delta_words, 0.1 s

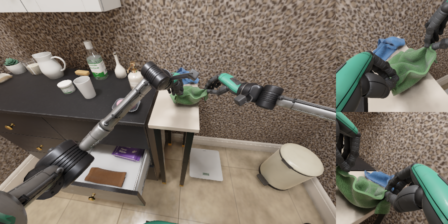R 175 333 470, -45 76 46, -29 -62 73, 0, tips 18 45 122, 23 60 126, 4 55 125, -12 51 122, -28 53 109. L 43 336 449, 26 95 17, -18 21 -96, 0, tips 16 -51 120, 23 -56 126, 3 -55 125, -13 -50 121, -28 -52 110. Base. Head 8 36. Camera 1272, -2 70 71, 100 2 0

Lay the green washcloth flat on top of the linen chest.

R up 5 near 5 tipnear 3 cw 1 tipright 1t500522489i497482493m501493497r500500500l500500500 L left 5 up 5 cw 1t503483491i497516493m501507497r500500500l500500500 B500500500
